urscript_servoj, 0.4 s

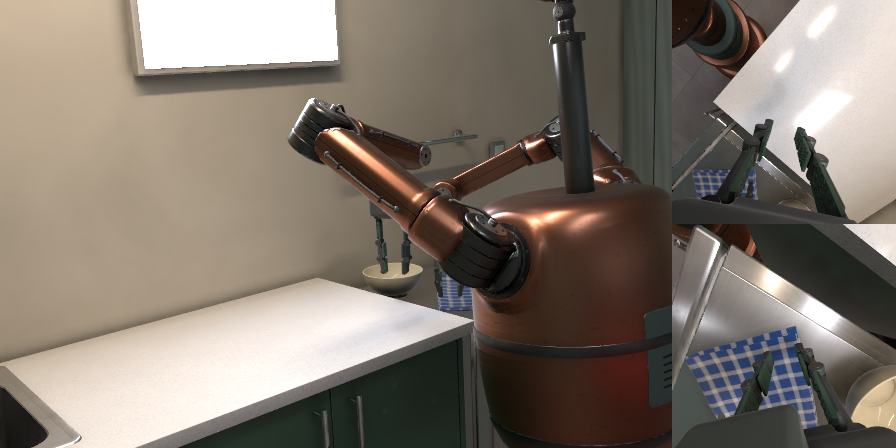R joints 110 64 -120 84 -62 63 73, 617 -274 906, 0 0 -100, 70 71 0, 40. L joints 126 45 -96 108 121 -73 19, 531 9 1047, 0 0 -100, 87 50 0, 40. Torso joints 337. Camera -757 1188 1494, 77 -61 -19, -63 -78 -7
servoj([1.9253, 1.1131, -2.0932, 1.4680, -1.0769, 1.1081, 1.2751]) # right
rq_move(181) # right
servoj([2.2001, 0.7891, -1.6833, 1.8835, 2.1168, -1.2758, 0.3353]) # left
rq_move(181) # left
set_torso([0.337])

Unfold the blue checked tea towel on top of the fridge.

servoj([1.8826, 1.0919, -2.0995, 1.4832, -1.0990, 1.0577, 1.3093]) # right
